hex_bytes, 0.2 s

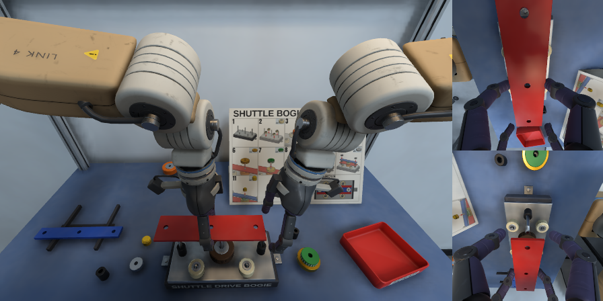R 89 360 235, -21 98 0, 1 0 -100, 67, tips 0 -42 145, 0 42 146. L -33 359 233, 9 100 1, -2 0 100, 49, tips 0 33 146, 0 -33 146. Base. Camera 506, 0 59 81, 100 0 0

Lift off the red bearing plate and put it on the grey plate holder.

7C68077F48297FE8CA760800800800800800800A4181D7A68017E2800BA280080E8008007E680E800800800
